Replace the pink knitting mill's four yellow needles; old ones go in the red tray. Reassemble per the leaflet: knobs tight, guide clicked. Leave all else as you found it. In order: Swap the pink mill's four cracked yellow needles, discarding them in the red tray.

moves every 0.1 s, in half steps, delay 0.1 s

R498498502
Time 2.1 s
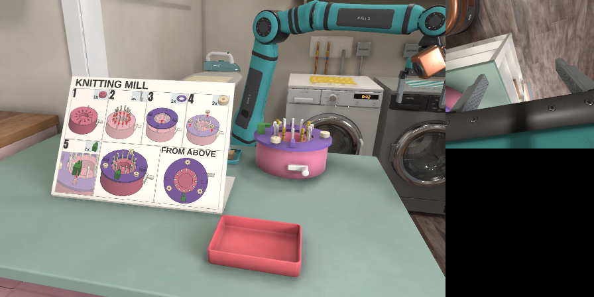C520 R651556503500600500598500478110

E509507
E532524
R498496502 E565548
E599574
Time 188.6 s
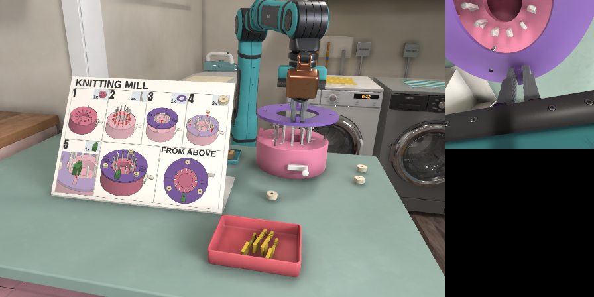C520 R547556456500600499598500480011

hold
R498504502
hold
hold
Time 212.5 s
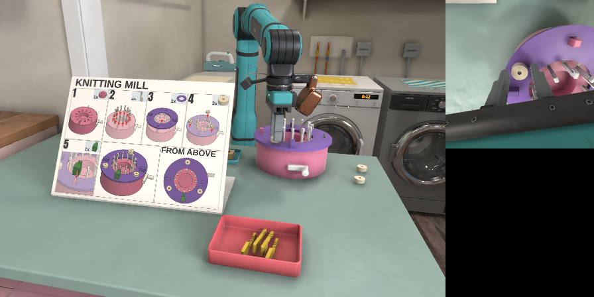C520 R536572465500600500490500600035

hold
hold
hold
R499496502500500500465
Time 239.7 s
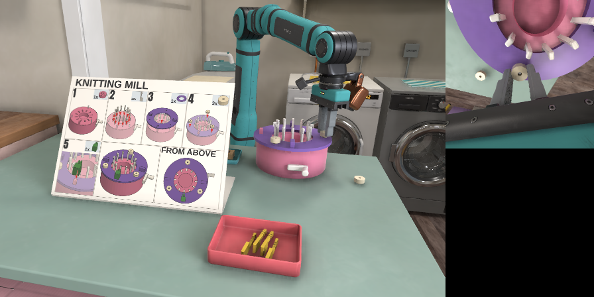C520 R573573478500600500477500597024

R498496502500628500500
R498496502500628500500
R499496502500628500500
R499496503500628500500
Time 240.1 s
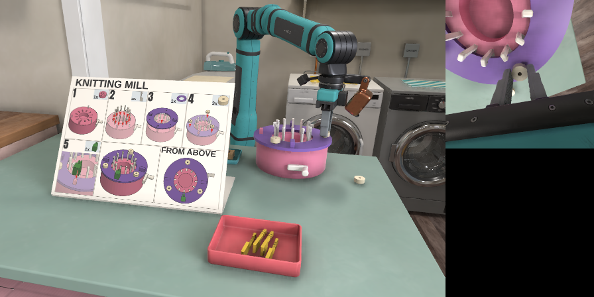C520 R573573478500600500555500583024

R498496501500628500500
R497496503500628500500
R496496503498626499500
R498498501498626499500
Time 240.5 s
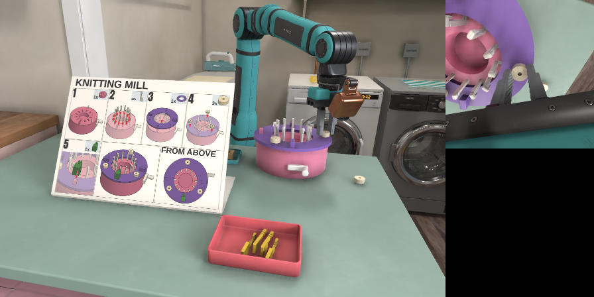C520 R573573477500600501599500516024

R498498502500628500500
R498498502500628500500
R499496503500628500500
R498496501500626500500
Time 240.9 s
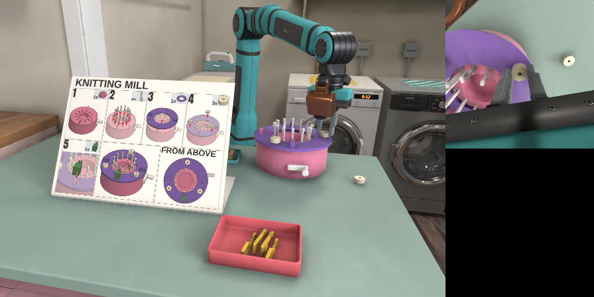C520 R573573478501600500579500439024

R499496501500628500500
R499496502500628500500
R497498501500628500500
R498498502500626500500
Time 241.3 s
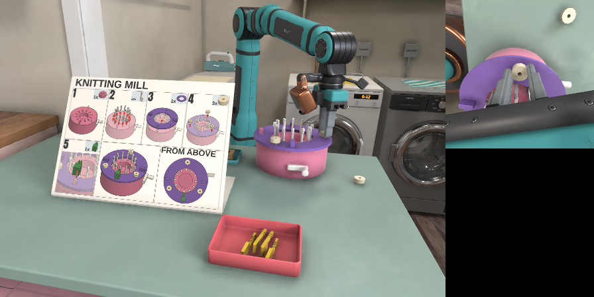C520 R573573478500600500509500400024

R498498502502626500500
R498498502502626500500
R497498503500610500500
R497498502500586500500
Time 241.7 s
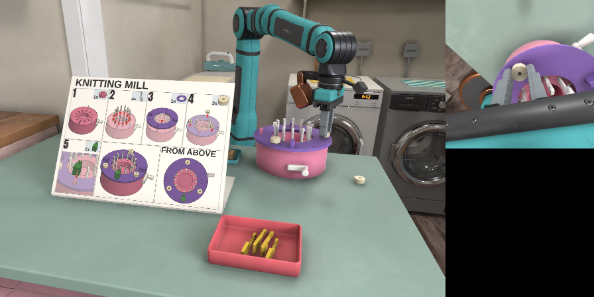C520 R573573478500600500442500419024

R497498503500554500500
R498498503500526500515
R498498503500508500511
R498496503500498500500
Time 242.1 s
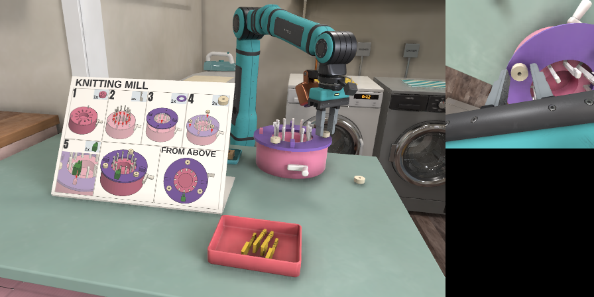C520 R573573478500600500413500450039

R499494502500466500500
R499492502500422500500
R499494502500388500500
R499494501500374500500
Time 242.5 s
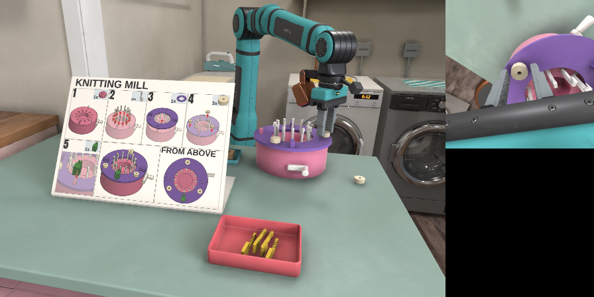C520 R573572478500600500432500427035

R498496501500372500500
R499496503500372500500
R499498502500372500500
R498498502500372500500
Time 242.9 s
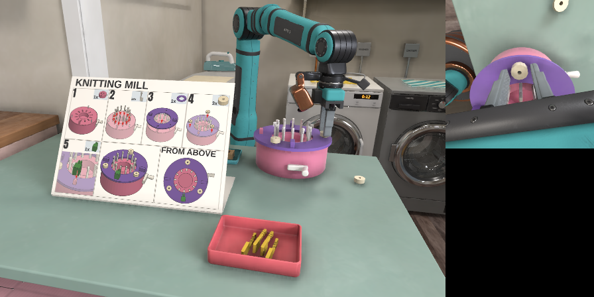C520 R573572478500600500508500400035

R498498502500374500500
R499496502498374499500
R499496502498374499500
R500496503499372499500
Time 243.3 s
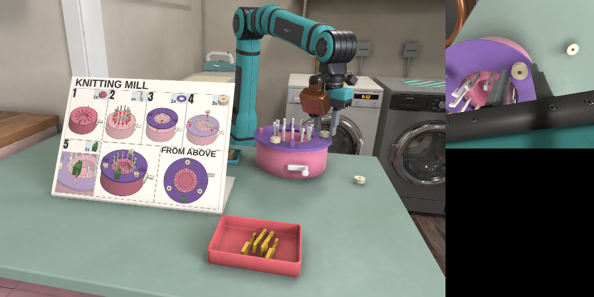C520 R573572477500600500578500437035

R499498503500372500500
R499498503500372500500
R498498502500372500500
R498498502500372500500
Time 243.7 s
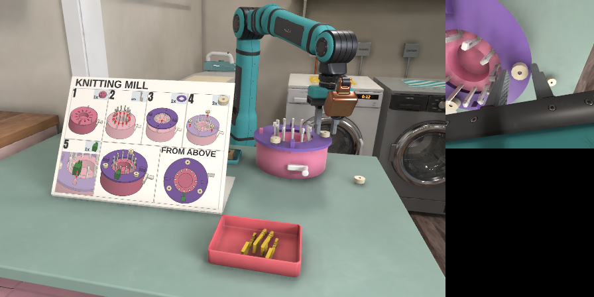C520 R573572477500600500599500515035

R497498503500374500500
R498498504501374498500
R499496502501374498500
R498496501500372500500
